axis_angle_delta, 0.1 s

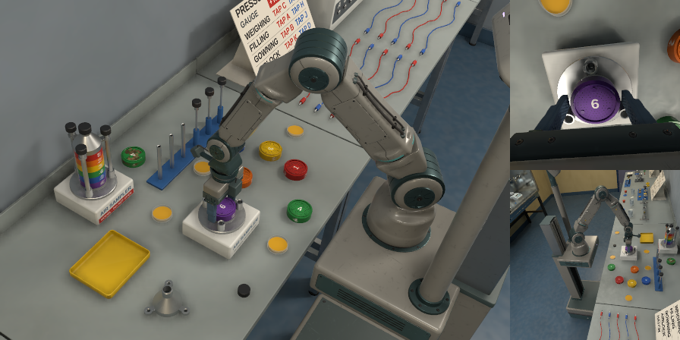R 467 135 92, 0 0 -100, -1 -100 0, 79. Base. Camera -51 996 1249, 32 -63 -71, -85 -52 8

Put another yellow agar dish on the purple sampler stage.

position: 0.1 0.1 1.6
base: 0.0 0.0 0.0
